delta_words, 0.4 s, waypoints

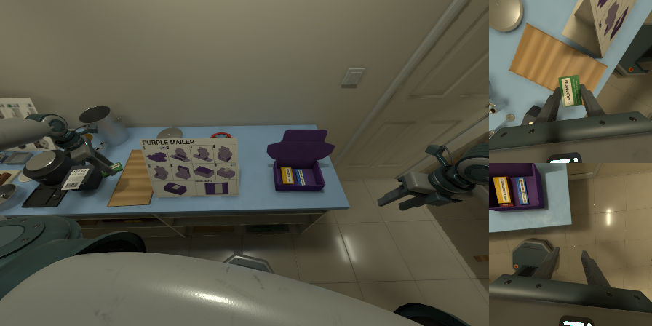R 501 528 211, 1 100 7, 98 0 -22, 56. L -596 603 407, 9 99 4, 62 -3 -78, 48. Base. Head 12 54. Camera 767, 0 81 59, 100 0 0

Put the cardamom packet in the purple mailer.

R right 0 L right 80 up 46 near 26 tipnear 3 ccw 30 tipleft 2 close 13 B500500500 E499500
